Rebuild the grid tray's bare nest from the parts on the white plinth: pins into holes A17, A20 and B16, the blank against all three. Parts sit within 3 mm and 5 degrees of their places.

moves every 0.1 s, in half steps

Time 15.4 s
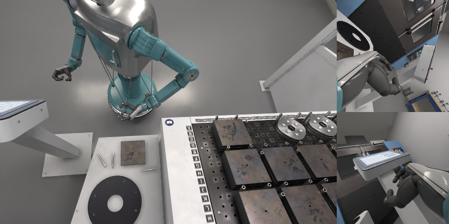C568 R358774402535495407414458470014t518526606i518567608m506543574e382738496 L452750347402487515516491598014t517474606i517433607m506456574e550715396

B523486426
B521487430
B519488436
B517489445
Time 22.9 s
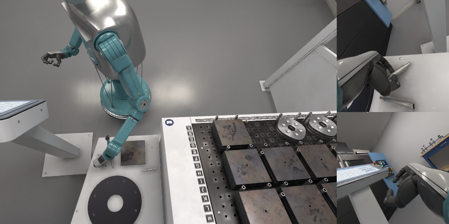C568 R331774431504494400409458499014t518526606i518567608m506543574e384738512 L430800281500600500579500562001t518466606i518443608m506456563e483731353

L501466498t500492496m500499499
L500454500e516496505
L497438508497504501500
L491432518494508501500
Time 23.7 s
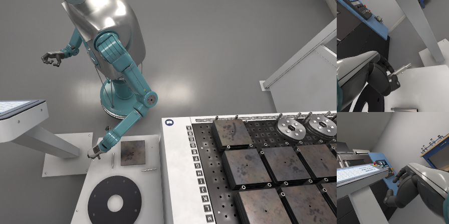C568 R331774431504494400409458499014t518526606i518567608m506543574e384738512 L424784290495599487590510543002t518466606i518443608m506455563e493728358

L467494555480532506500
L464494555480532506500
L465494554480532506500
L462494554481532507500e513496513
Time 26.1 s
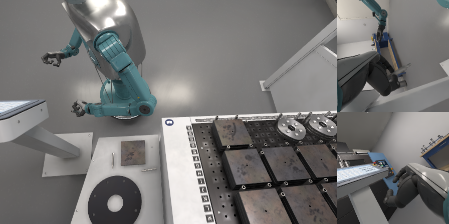C568 R331774431504494400409458499014t518526606i518567608m506543574e384738512 L383776352428560465547504412002t518466606i518443608m506455563e494720344

L485496531488522504500
L489498521492516502500
L493498510
L497498505
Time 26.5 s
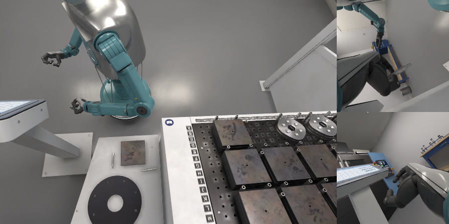C568 R331774431504494400409458499014t518526606i518567608m506543574e384738512 L380776356425558469538500408002t518466606i518443608m506455563e491720343

L501500503500500500500
hold
L500500500
Lt500493497i502510494 B498499504
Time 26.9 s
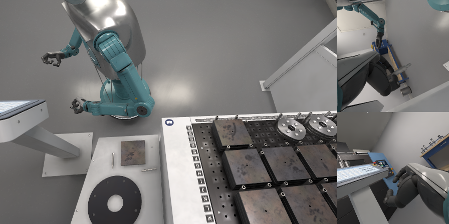C568 R331774431504494400409458499014t518526606i518567608m506543574e384738512 L381776356425558469538500408002t518466606i518443608m506455563e491721343

B493495513
B487490527
B481484542
B476479554
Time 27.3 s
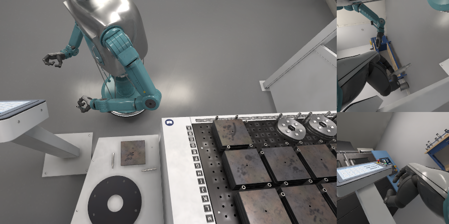C568 R336774429513494401410458490014t518526606i518567608m506543574e381738514 L392776359428558462547500412002t518466606i519444608m506455563e500721353

B471475562
B468473568
B467472572
B468471573
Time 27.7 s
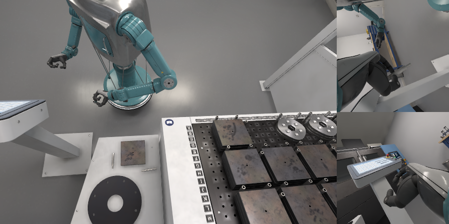C568 R346774425534494406414458472014t518526606i518567608m506543574e373738518 L415776369437558447564500423002t518466606i519444608m506455563e522721384

B469472570
B471475564
B475479555
B480483544
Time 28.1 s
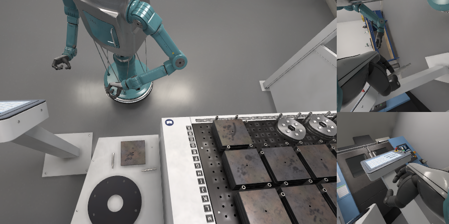C568 R354774424550494414421458456014t518526606i518567608m506543574e364738520 L433776381448558437577500437002t518466606i519444608m506455563e536721418

B486488531
B493494516
B500500507
B505507510
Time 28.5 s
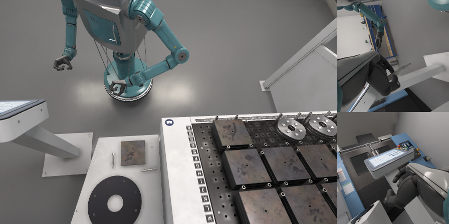C568 R357774423555494416423458452014t518526606i518567608m506543574e361738520 L437776384452558434580500441002t518466606i519444608m506455563e539721429

B510514521
B515521533
B519527544
B522532554
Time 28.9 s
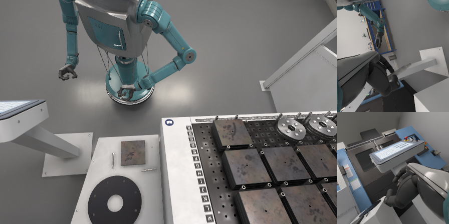C568 R371774404563494423429458444014t518526606i518567608m506543574e364738503 L455776374459558429586500450002t518466606i519444608m506455563e549721429

B525537562
B528541569
B530545573
B531547576
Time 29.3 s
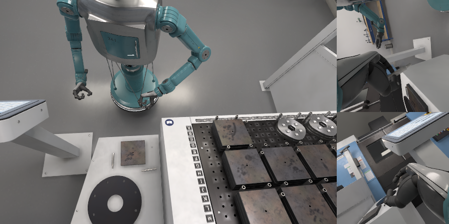C568 R403774372578494438442458430014t518526606i518567608m506543574e375738469 L492776361475558422595500469002t518466606i519444608m506455563e571721435

B532548578
B532547578
B531546576
B529544571
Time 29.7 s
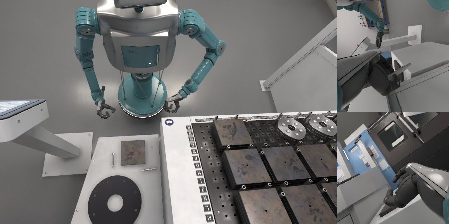C568 R446774346591494458460458419014t518526606i518567608m506543574e396738433 L535776355493558419600500492002t518466606i519444608m506455563e595721446

B527541566
B524536559
B521530551
L499498502498500499500 B517524541
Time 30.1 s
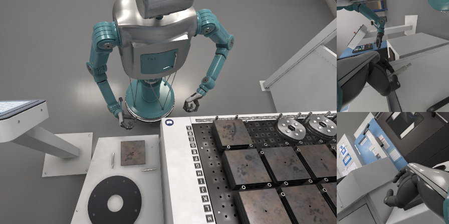C568 R481774334596494474474458413014t518526606i518567608m506543574e417738410 L567776358507558419600500509002t518466606i519444608m506455563e611721458

B513518530
B509511519
hold
L498500499
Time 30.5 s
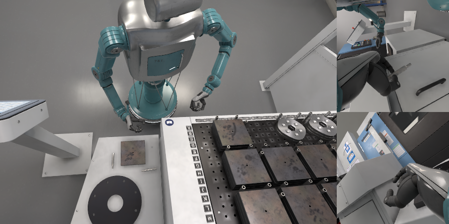C568 R491774331598494479478458412014t518526606i518567608m506543574e426738403 L575776360511557419599500514002t518466606i519444608m506455563e616720463

hold
hold
hold
hold
hold
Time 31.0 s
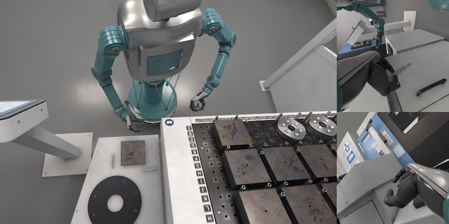C568 R490774331598494479478458412014t518526606i518567608m506543574e425738403 L575776360511557419599500514002t518466606i519444608m506455563e616721463

hold
R505502496502500501500
R509506489504500505500
R515512484507500507500
R521516478510500511500
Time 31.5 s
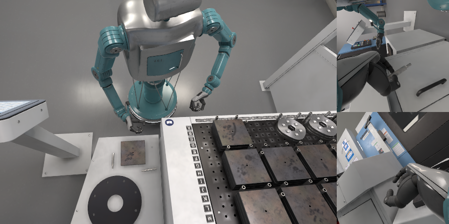C568 R492776329598498478479460411014t518526606i518567608m506543574e426738402 L575776360511557419599500514002t518466606i519444608m506455563e616721463

R529520471510502514500e518506495
R534522463513502516500e522508495
R535528458517504521500e522508493
R536530452518506524500e519508489
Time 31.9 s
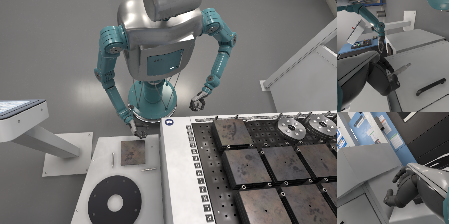C568 R498781322597511478482466408014t518526606i518567608m506543574e430740400 L575776360511557419599500514002t518466606i519444608m506455563e616721463

R534532448521506526500e524508485
R532534444523508527500e527508484
R525534440524512530500e528506483
R521534439524516533500e531506482
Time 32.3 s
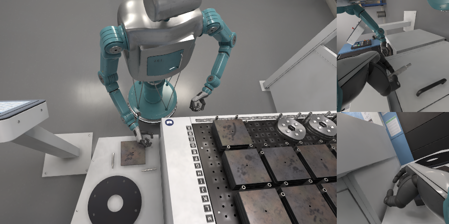C568 R505789311591532475482478404014t518526606i518567608m506543574e435742396 L575776360511557419599500514002t518466606i519444608m506455563e616721463

R512530438526518534500e533506483
R502526439527522535500
R492522440526526536500
R484514444526530536500
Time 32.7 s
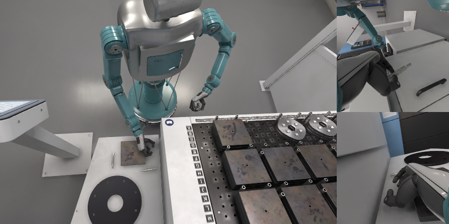C568 R505795298576558471472490405014t518526606i518567608m506543574e442743392 L575776360511557419599500514002t518466606i519444608m506455563e616721463

R472508448526532534500e540502479
R455502452526536534500e536500474
R436496451526542534500e536498471
R414490453527548535500e535496468
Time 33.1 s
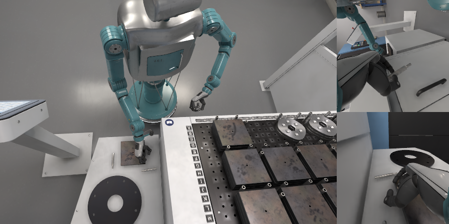C568 R495797287552579468450498414014t518526606i518567608m506543574e450743387 L575776360511557419599500514002t518466606i519444608m506455563e616721463

R393484459527552532500e531494463
R379482469529556529500
R378480482528556526500
R385478496531554523500
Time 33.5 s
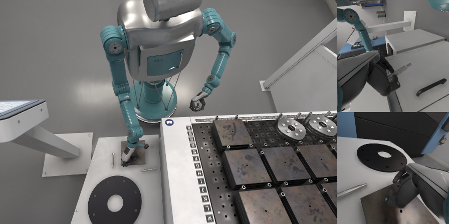C568 R471794280523593471421500438014t518526606i518567608m506543574e455741379 L575776360511557419599500514002t518466606i519444608m506455563e616721463

R397476511528552519500
R414474522529550514500
R431476529527546510500e521488468
R446478531523540508500e520488473
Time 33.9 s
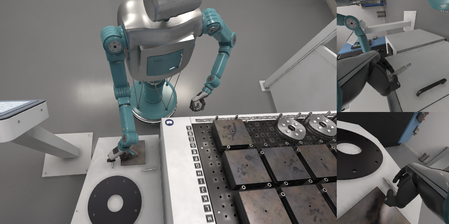C568 R452788285505599485405500470014t518526606i518567608m506543574e458739372 L575776360511557419599500514002t518466606i519444608m506455563e616721463

R459482530522532507500e515490477
R468484527518526505500e511490479
R479488522515522503500
R486490517511516502500
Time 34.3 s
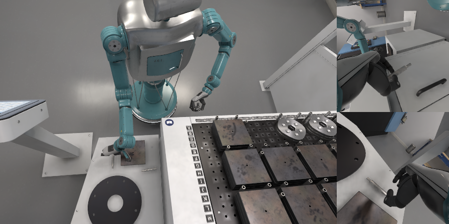C568 R445785291500600497401500490014t518526606i518567608m506543574e461737368 L575776360511557419599500514002t518466606i519444608m506455563e616721463

R493494510507508500500
hold
hold
hold
hold
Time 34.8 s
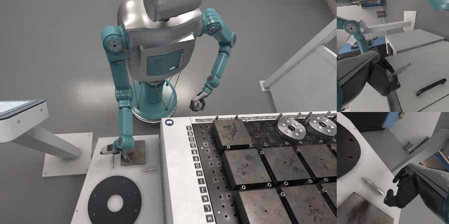C568 R444784292500600500400500493014t518526606i518567608m506543574e461736367 L575776360511557419599500514002t518466606i519444608m506455563e616721463

R498516492499502502500
R497534483
R496552476500502500500
R497560472
